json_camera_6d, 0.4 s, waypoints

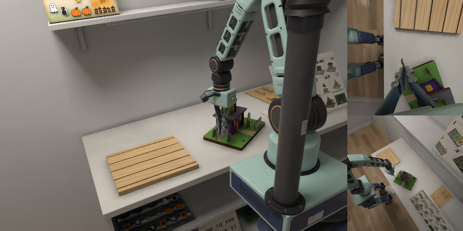R 199 60 1079, 9 89 44, -68 -27 68, 3. Base. Camera 650, -10 -89 -44
{"arm": {"position": [0.199, 0.060, 1.079], "rotation": [-0.727, 0.361, -0.584, -0.681, -0.266, 0.682], "gripper": 0.003}, "base": [0.000, 0.000, 0.000]}

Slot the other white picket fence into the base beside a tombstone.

{"arm": {"position": [0.283, 0.052, 1.111], "rotation": [-0.658, 0.392, -0.643, -0.746, -0.224, 0.626], "gripper": 0.000}, "base": [0.000, 0.000, 0.000]}
